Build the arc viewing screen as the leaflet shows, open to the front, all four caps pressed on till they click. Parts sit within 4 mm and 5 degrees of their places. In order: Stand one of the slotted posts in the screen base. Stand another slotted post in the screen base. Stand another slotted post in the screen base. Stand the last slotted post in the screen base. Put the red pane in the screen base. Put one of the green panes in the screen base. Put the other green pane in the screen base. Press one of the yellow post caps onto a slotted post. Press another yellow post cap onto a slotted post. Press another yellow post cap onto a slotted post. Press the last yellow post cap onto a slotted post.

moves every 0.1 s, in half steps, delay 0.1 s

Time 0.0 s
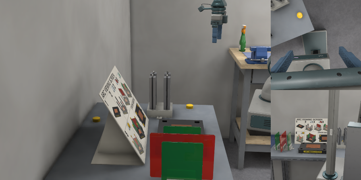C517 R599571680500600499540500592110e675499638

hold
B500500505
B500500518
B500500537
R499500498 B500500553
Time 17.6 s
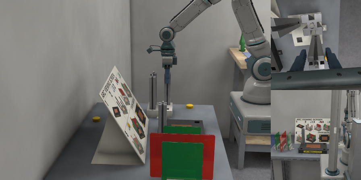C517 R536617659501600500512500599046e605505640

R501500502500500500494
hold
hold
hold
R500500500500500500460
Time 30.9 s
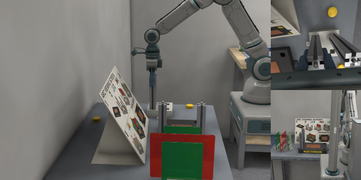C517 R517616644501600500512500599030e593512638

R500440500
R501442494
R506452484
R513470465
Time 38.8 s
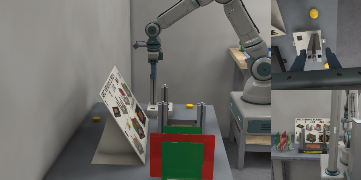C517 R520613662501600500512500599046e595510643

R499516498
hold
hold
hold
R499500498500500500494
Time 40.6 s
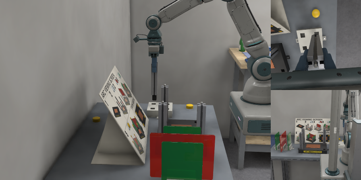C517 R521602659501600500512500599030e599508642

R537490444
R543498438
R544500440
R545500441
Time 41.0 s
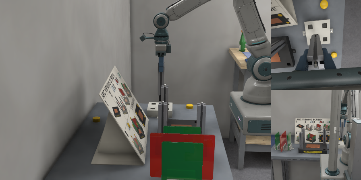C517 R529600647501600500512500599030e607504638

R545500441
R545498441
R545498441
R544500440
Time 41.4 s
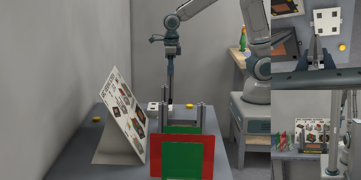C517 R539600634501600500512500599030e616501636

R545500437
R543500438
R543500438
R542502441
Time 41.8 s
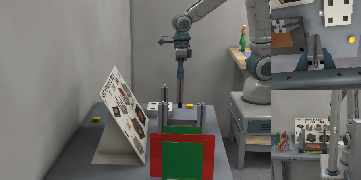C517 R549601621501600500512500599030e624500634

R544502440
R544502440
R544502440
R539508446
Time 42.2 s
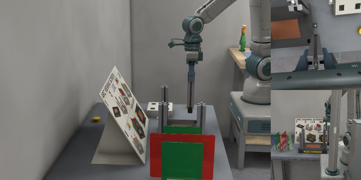C517 R558601607501600500512500599030e629499633

R533516456
R520522475
R504524492
R498514501
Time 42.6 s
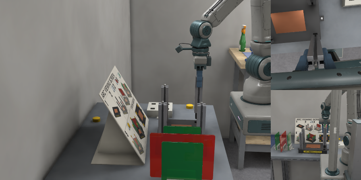C517 R564605600501600500512500599030e631499631

hold
hold
hold
R500500500
R499502498
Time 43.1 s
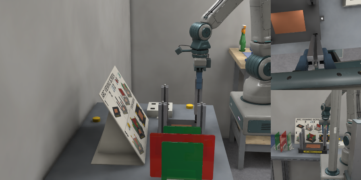C517 R564607600501600500512500599030e630499631

R499504498
R500506500
R500508500
R500508500
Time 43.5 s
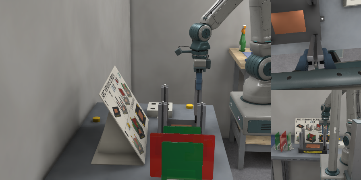C517 R564608600501600500512500599030e629499631

R500510500
R500510500
R501508502
R498508501
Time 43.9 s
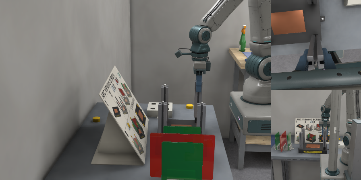C517 R564610600501600500512500599030e627499630

R498510501
R499510498
R499508498
R500508500
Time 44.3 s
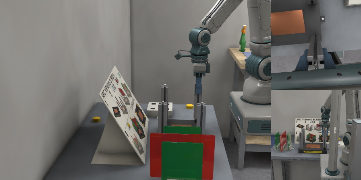C517 R563612599501600500512500599030e625499630

R500510500
R502510499
R503508501
R502508499
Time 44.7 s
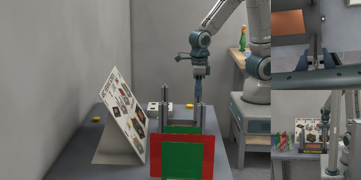C517 R563614599501600500512500599030e624500629

R500510500
R498510501
R498508501
R498508501
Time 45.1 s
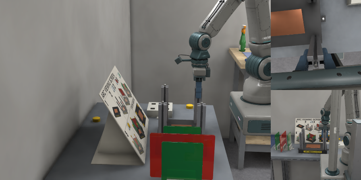C517 R563616599501600500512500599030e623500629

R500500500
hold
hold
hold
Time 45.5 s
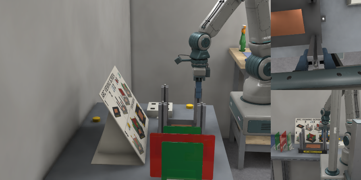C517 R563616599501600500512500599030e623500629

hold
hold
R500500500500500500516
hold
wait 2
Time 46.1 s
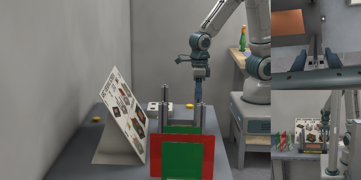C517 R563617599501600500512500599046e623500629

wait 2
R500496500
R500484500e500484500
R500466500e500466500
R500454500e503456501
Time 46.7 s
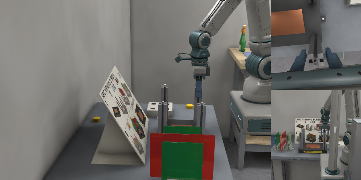C517 R563614599501600500512500599046e623499629

R501452502e506456501
R501454502e504458502
R498462501e497460499
R498480501e491468497
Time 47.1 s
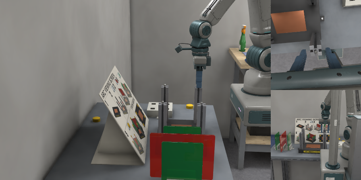C517 R564603600501600500512500599046e624489629

hold
R500500500
hold
hold
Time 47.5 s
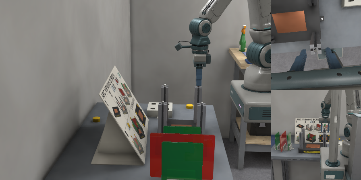C517 R563602599501600500512500599046e622486629

R500496500
R500484500
R501470497
R496468479
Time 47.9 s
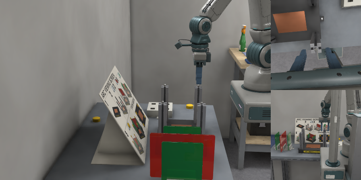C517 R563600599501600500512500599046e624485629

R489474457500500500497
R482488440
R480496429
R480500427
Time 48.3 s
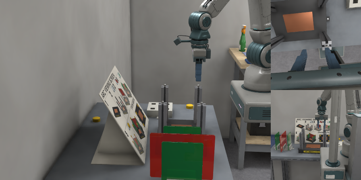C517 R561595589501600500512500599043e623486628

R480502427500498500497
R479502428
R476500427498500501500
R474500424
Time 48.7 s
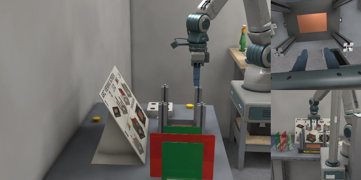C517 R556595573501600500511500599040e614489621

R475502423498500501497
R474504424
R475504426
R476502424
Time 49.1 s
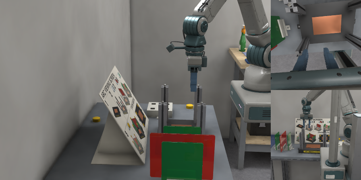C517 R550596556501600500511500599037e605494613

R478502426500500500497
R476500427
R476500427
R479502428
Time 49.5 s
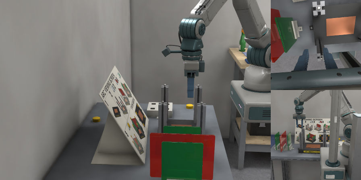C517 R545596540501600500512500599034e597501603

R479504428498500501496
R478502423
R479502421
R480502422
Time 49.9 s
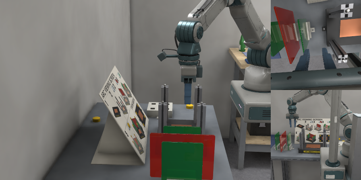C517 R540597524501600500512500599030e592511592

R482504426500500500497
R481506428
R480512434
R484526446
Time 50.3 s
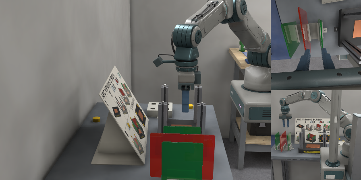C517 R536598507501600500512500599027e587525579

R489540462
R494558480
R497570495
R498576501
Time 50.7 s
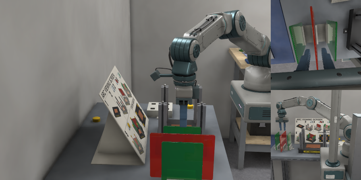C517 R534608500501600500512500599027e585538571

R498570501
R500556500
R501538502
R501518502
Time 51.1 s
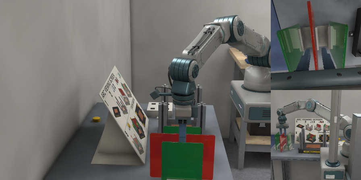C517 R534622500501600500512500599027e583542570

hold
R500500500
R501500502
hold
R500498500500500500491
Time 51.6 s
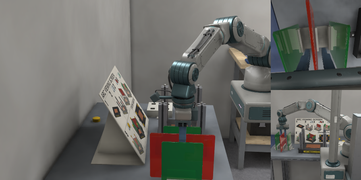C517 R534624501501600500512500599027e583543570

hold
R501500497
R501500497500500500482
hold
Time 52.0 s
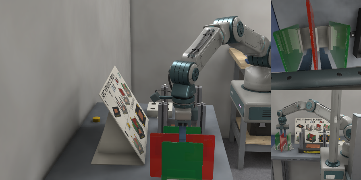C517 R534623500501600500512500599018e583543570

hold
hold
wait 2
R500484500
R500468500
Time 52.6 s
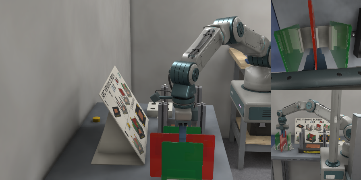C517 R534623500501600499512500599004e583543570

R502450499
R504440499
R503432498
R504430499
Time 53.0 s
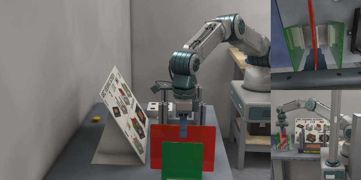C517 R535614500501600500512500599004e584541570

R506432501
R508432502
R512432499
R515434497
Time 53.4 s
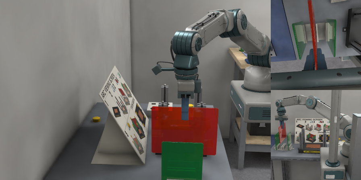C517 R536599500501600500512500599004e586536571

R515436497
R516438499
R517436501
R518438505
